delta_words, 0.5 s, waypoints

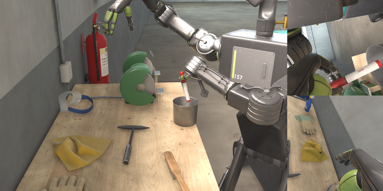R -96 233 1275, 0 100 0, -70 0 -71, 96, tips 15 -12 123, 21 106 124, 4 106 125, -13 107 122, -28 104 102. L 169 433 1249, -51 50 70, -78 6 -62, 15, tips 15 -30 124, 24 -59 126, 6 -60 125, -10 -42 56, -22 -42 51. Camera 648, -1 38 92, 100 2 0

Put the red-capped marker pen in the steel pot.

R right 0 tipaway 0 L down 76 away 1 close 14t503482494i498510496m500507497r500500500l500500500
